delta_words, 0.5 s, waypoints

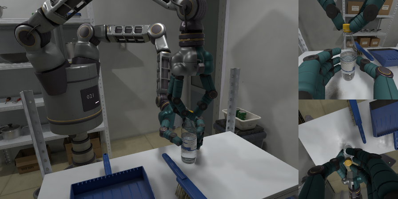R 142 246 638, 0 100 0, -100 0 -4, 27, tips 0 -28 230, 37 3 228, 0 28 233, -37 18 234. L 138 377 663, 20 17 -96, -98 0 -21, 52, tips 0 41 231, 37 -39 234, 0 -39 234, -37 -40 234. Camera 471, -1 29 96, 100 5 0

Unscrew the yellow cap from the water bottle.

R near 2 close 2t500500502i500521506m500497501r500507501 L right 0 tipaway 0 close 15t500471491i500517495m500517495r500518495
